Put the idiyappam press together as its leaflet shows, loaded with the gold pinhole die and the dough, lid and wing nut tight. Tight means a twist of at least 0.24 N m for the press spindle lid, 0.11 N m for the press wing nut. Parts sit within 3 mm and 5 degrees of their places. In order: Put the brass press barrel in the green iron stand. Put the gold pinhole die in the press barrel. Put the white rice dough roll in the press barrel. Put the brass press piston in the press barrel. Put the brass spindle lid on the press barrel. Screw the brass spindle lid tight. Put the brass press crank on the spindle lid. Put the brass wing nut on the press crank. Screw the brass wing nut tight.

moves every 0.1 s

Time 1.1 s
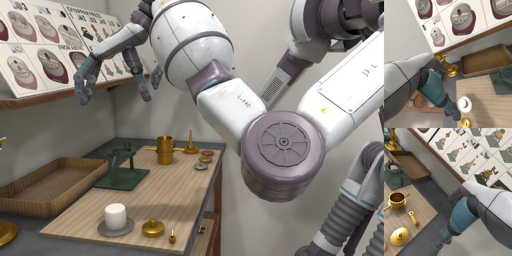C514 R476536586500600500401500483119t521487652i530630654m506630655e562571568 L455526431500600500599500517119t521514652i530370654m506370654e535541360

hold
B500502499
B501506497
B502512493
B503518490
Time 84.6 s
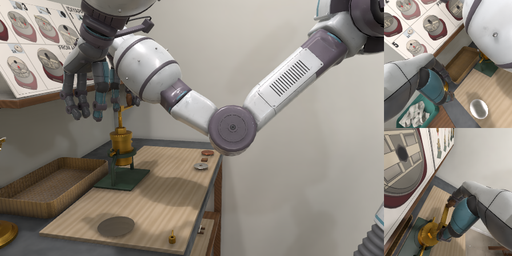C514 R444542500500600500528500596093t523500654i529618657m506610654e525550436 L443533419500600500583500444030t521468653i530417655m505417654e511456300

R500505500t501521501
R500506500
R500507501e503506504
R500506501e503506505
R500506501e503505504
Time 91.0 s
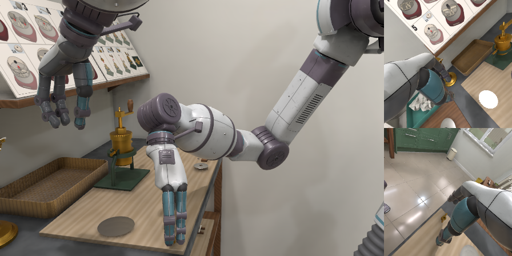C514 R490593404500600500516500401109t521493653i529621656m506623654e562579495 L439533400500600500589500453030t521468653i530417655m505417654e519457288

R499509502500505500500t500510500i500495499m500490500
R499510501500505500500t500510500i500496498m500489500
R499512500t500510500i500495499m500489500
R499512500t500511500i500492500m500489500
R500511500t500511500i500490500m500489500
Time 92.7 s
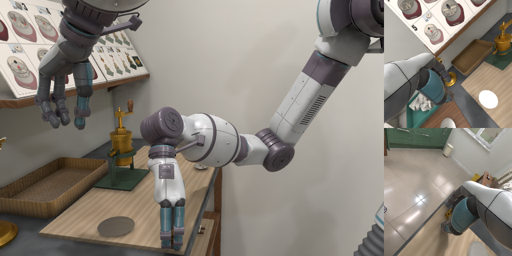C514 R490601405500600500510500400044t521527653i529595654m506587653e566581496 L439533400500600500589500453030t521468653i530417655m505417654e519457288

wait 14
Rm500501501
R500500501t500497500i500498500m500503501
Rt500496500i500499500m500506500
Rt500495500m500506500
hold
R499500500i501498500
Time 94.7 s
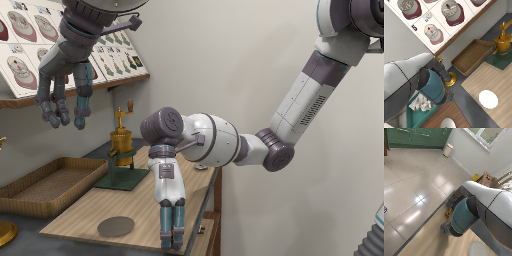C514 R490601405500600500510500400052t521522653i529595654m506594654e566581496 L439533400500600500589500453030t521468653i530417655m505417654e519457288

R499499500
R500497500
R500492500
R500487500e497499497
R500483500i500501500
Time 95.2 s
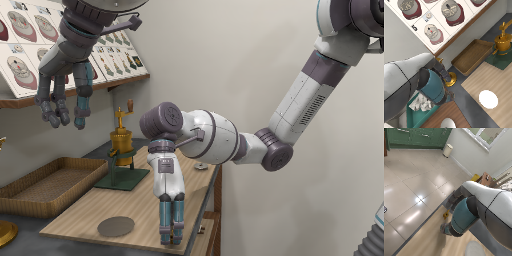C514 R490597405500600500510500400052t521522653i530594655m506594654e565581496 L439533400500600500589500453030t521468653i530417655m505417654e519457288

R500483499
R500486499
R500491500
hold
hold
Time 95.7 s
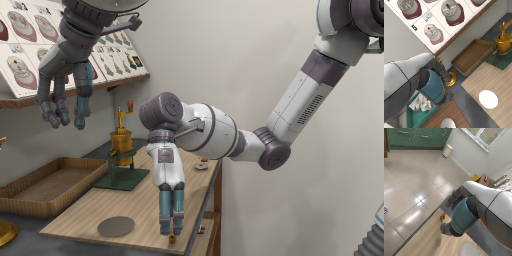C514 R490592405500600500510500400052t521522653i530594655m506594654e563580495 L439533400500600500589500453030t521468653i530417655m505417654e519457288

R500500500
hold
R500501500t500501500i500498500m500499500
R501511500i499499500m500500501
R502520500500499500500t500505500i499497500m500499500
R502523500t500502500i500498500m500498500
R500519500t500502500
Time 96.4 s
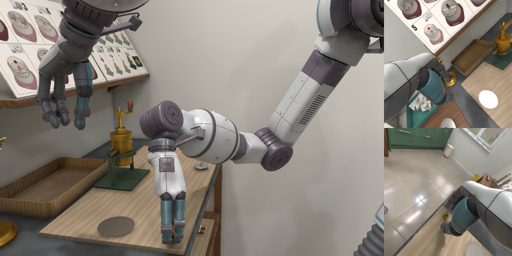C514 R490598405500600500511500401048t521525653i530592655m506593654e565581496 L439533400500600500589500453030t521468653i530417655m505417654e519457288

R499511500t500505500i500496500m500497500
Rt500499500i500499500m499500500
R500500500t500503500i500497500m500499500
Rt500498500i500502500
Rt500500501i500499500m500498500
Rt500503500i500495500m500495500
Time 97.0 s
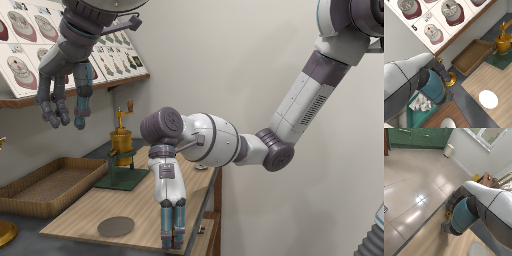C514 R490601405500600500511500401044t521526653i530590654m506590654e566581496 L439533400500600500589500453030t521468653i530417655m505417654e519457288

Rt500504500i500495500
Rt500505500i500495500m500495500
Rt500504500i500495500m500495500
Rt500504500i500495500m500495500
Rt500504500i500495500m500495500
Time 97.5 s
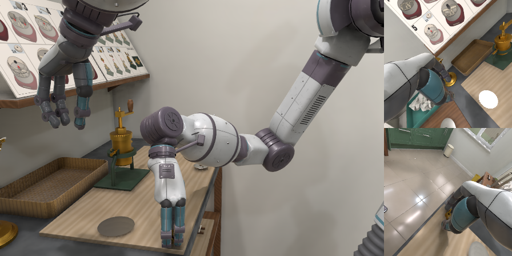C514 R490601405500600500511500401030t522532653i530582655m506583654e566581496 L439533400500600500589500453030t521468653i530417655m505417654e519457288

Rt500504500i500495500m500495500
Rt500504500i500495500m500495500
Rt500504500i500495500m500495500
Rt500504500i500495500m500495500
Rt500499500i500499500m500495500
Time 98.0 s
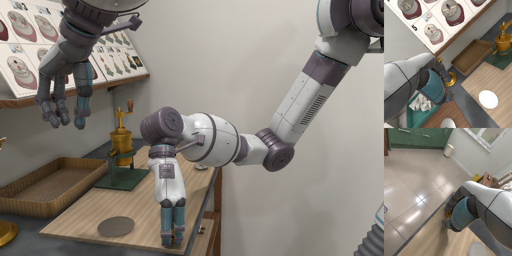C514 R490601405500600500511500401019t522537653i530576655m506575655e566581496 L439533400500600500589500453030t521468653i530417655m505417654e519457288

Rt500502499i500498499m500499499
Rt500506498i500496498
Rt500511497i500494498m500499499
Rt500510498
Rm500497499
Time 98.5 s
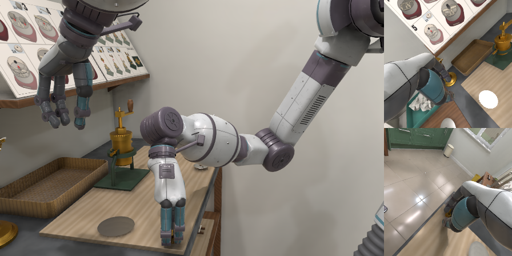C514 R490601405500600500511500401015t522539652i530573654m505575655e566581496 L439533400500600500589500453030t521468653i530417655m505417654e519457288

Rt501507499
Rm501496498
hold
hold
hold
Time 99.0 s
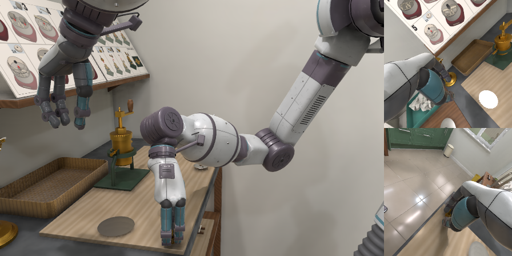C514 R490601405500600500511500401015t522539653i530573654m506575654e566581496 L439533400500600500589500453030t521468653i530417655m505417654e519457288

hold
Rt500508498
hold
Rt501509498i499495499m500495499
hold
Rt501510497
R500498500
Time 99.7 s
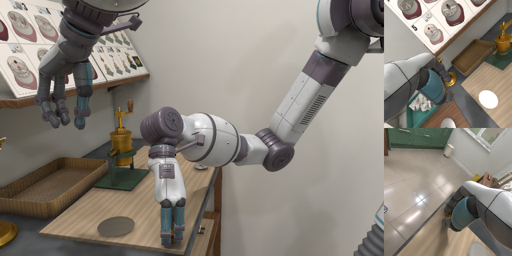C514 R490601405500600500511500401015t522539653i530573655m505575655e566581496 L439533400500600500589500453030t521468653i530417655m505417654e519457288

R500495500
R499485501
R498475503e492497499
R493466513e488493503
R488464524500501499500
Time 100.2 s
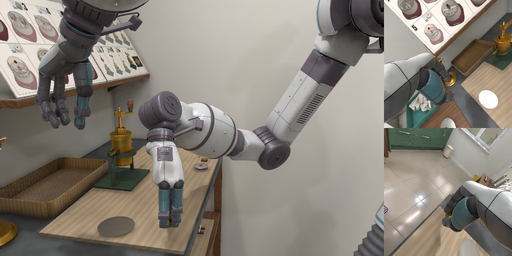C514 R488590408500600500510500401014t522539653i530573655m505575655e563579496 L439533400500600500589500453030t521468653i530417655m505417654e519457288

R481465535500502499500
R478469541
R476472545500502500500
R476471545e483479530
R477471544t499509498i500494498m501495498e481473536
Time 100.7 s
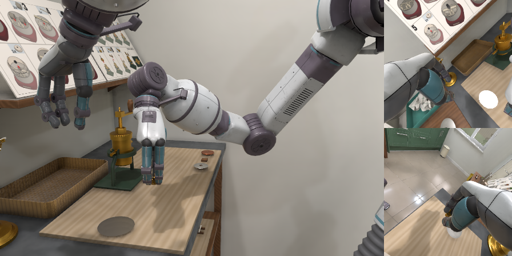C514 R476574429500600500508500400014t522539653i530573655m505575655e554571507 L439533400500600500589500453030t521468653i530417655m505417654e519457288

R477471544501501499500e482473532
R477471544500502499500e484470534
R477471543500502500500e485468536
R476470544500502500500e486470530
R477471544500502500500e487473523
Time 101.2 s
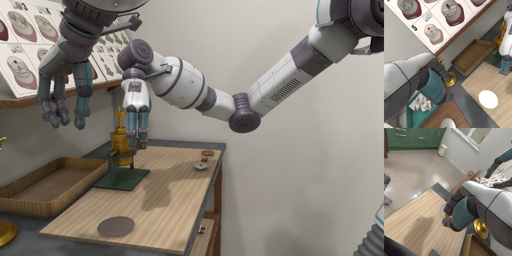C514 R464558452500600499505499400015t522539653i530573654m506575655e545555525 L439533400500600500589500453030t521468653i530417655m505417654e519457288

R476471544e488466529
R476472544501502500500e488465528
R476472545
R477473543500502500500e490469519
R476471544e490463523
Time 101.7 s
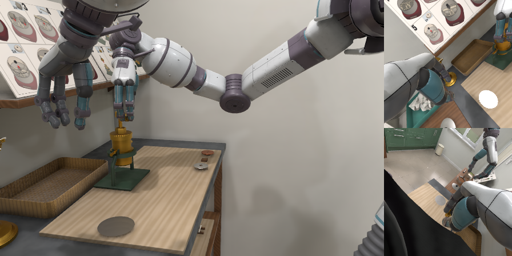C514 R451544475500600500502500400015t522539653i530572654m506575655e539539537 L439533400500600500589500453030t521468653i530417655m505417654e519457288

R477470544e489465518
R479473541501502500500e491467516
R480477536e493467516
R487492525e498480511
R495509512e503497504
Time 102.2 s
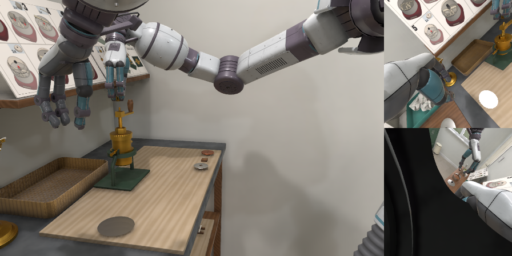C514 R442534492501600500500500400014t521539653i530572654m506575655e535523545 L439533400500600500589500453030t521468653i530417655m505417654e519457288

R499512502
hold
hold
Rt501510498i499496499m500494497
R500500500500502500500
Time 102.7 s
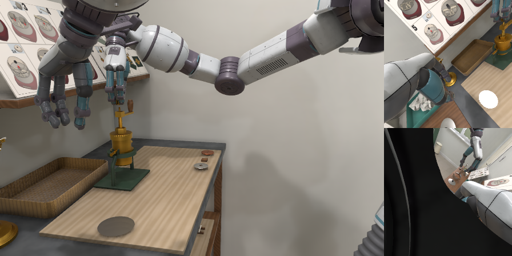C514 R442536492500600501500501400014t522539653i530573654m505575654e536524545 L439533400500600500589500453030t521468653i530417655m505417654e519457288

R501501500500510500500
R502502500500519500500
R503503500499523500500
R502502500499522501500
R501502500499514501500
